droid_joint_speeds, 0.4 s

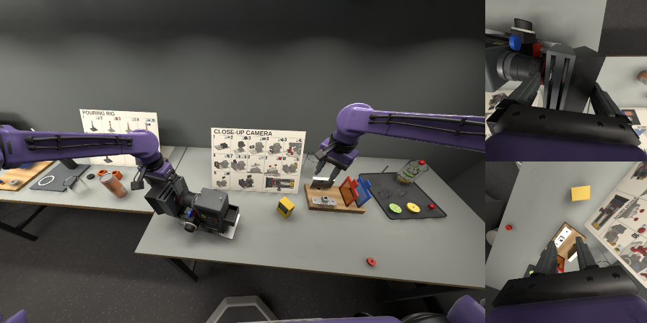R joints 154 43 22 107 -28 -83 104, 479 -301 1110, -1 -1 -100, 77 64 -1, 37. L joints 145 33 20 106 -30 -66 31, 496 262 1043, 0 0 -100, 31 95 0, 94. Torso joints 817. Base. Camera 132 -3 1535, 70 -3 -71, -4 -100 0

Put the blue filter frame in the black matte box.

[-0.01, 0.29, -0.07, -0.19, -0.12, -0.19, -0.54, 0.68, 0.13, 0.01, 0.02, -0.02, 0.15, -0.17, 0.00, 0.00, 0.000, 0.000, 0.000, 0.000]
